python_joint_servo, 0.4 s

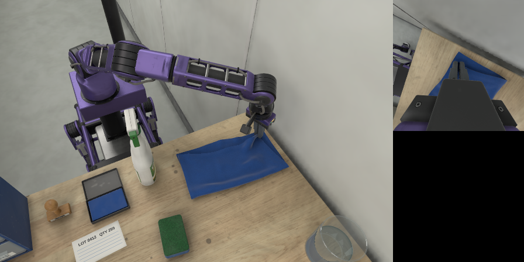R joints -14 58 52 59 -33 72 -56, 516 433 22, -7 20 -98, 94 35 1, 4. Torso joints 45. Camera 915 10 751, -54 26 -80, 43 90 0
arm.servo_j([-0.244, 1.016, 0.901, 1.026, -0.568, 1.259, -0.982])
arm.gripper.move(0.004)
torso.move(0.045)

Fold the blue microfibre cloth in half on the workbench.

arm.servo_j([-0.248, 1.018, 0.900, 1.019, -0.567, 1.263, -0.981])
arm.gripper.move(0.000)
